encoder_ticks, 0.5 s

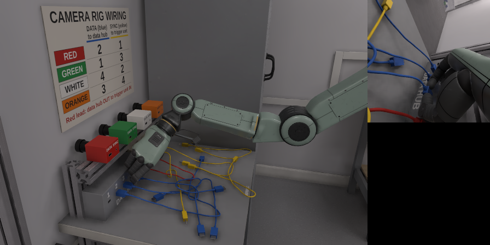R joints -23 45 57 42 -70 -99, 741 428 45, 50 25 -83, -33 94 9, 5, tips 23 37 129, 24 68 131, 8 54 76, -13 52 67. Torso joints 544. Camera 196 963 512, 53 -77 -36, -83 -56 0
1784,2563,2700,2525,1253,921,5,23,37,129,24,68,131,8,54,76,-13,52,67,544

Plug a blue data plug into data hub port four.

1788,2575,2664,2546,1276,886,0,25,64,115,29,44,115,8,53,76,-13,51,68,544
